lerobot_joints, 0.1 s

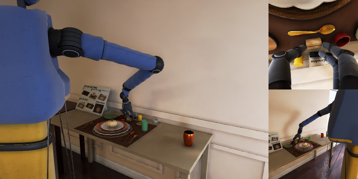R joints 62 64 -95 96 -43 -36 68, 751 -555 39, 39 -20 -90, 70 70 15, 47, tips 0 -36 176, 15 38 178, -15 30 177. Torso joints 868. Base. Camera -981 -546 676, 98 -3 -21, -3 -100 0
{"j1.pos": 61.8, "j2.pos": 64.3, "j3.pos": -94.8, "j4.pos": 96.1, "j5.pos": -42.8, "j6.pos": -35.6, "j7.pos": 67.5, "grip.pos": 31, "thumb_x.pos": 0.0, "thumb_y.pos": -35.8, "thumb_z.pos": 176.3, "index_x.pos": 15.2, "index_y.pos": 37.8, "index_z.pos": 178.5, "middle_x.pos": -15.2, "middle_y.pos": 29.5, "middle_z.pos": 177.0, "t1.pos": 867.9, "forward.pos": 0.0, "left.pos": 0.0, "turn_left.pos": 0.0}

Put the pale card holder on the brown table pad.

{"j1.pos": 62.4, "j2.pos": 64.9, "j3.pos": -94.0, "j4.pos": 97.2, "j5.pos": -44.6, "j6.pos": -35.6, "j7.pos": 68.3, "grip.pos": 37, "thumb_x.pos": 0.0, "thumb_y.pos": -40.3, "thumb_z.pos": 176.3, "index_x.pos": 15.2, "index_y.pos": 40.1, "index_z.pos": 178.5, "middle_x.pos": -15.2, "middle_y.pos": 36.8, "middle_z.pos": 178.0, "t1.pos": 867.9, "forward.pos": 0.0, "left.pos": 0.0, "turn_left.pos": 0.0}
